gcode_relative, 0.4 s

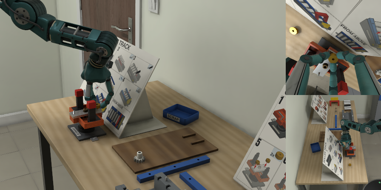R 307 -398 95, 0 1 -100, -33 -94 0, 22, tips 0 -19 152, 16 9 152, -17 10 152. Base. Camera -606 -1254 646, 75 54 -38, 59 -81 1

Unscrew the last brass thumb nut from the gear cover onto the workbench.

G91 G1 X-0.1 Y-0.2 Z0.5 A-0.5 B0.1 C-29.0 S28.6
M100 (thumb) 0.0 -4.4 0.4
M100 (index) 4.2 2.0 0.4
M100 (middle) -4.4 2.6 0.6
